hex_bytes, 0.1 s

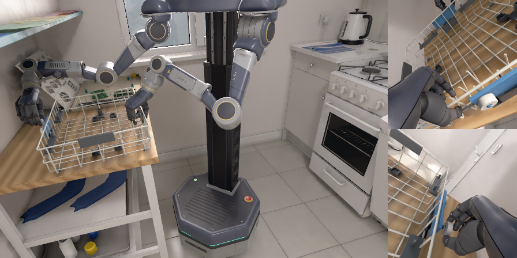R -640 412 837, 9 97 -24, 20 -25 -95, 18, tips 15 29 125, 22 66 126, 4 59 124, -12 58 122, -27 59 109. L -242 431 835, 0 100 0, 95 0 33, 10, tips 15 -29 125, 15 -64 125, 6 -43 75, -10 -40 66, -21 -39 59. Base. Camera 1328, -3 50 87, 100 6 0

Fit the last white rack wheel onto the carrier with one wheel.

8027FC7FF800800800F467FA7EF80180080080080080C808800800800800800800800800800800800800E77800800800800800800800800800800800800800800800800800800
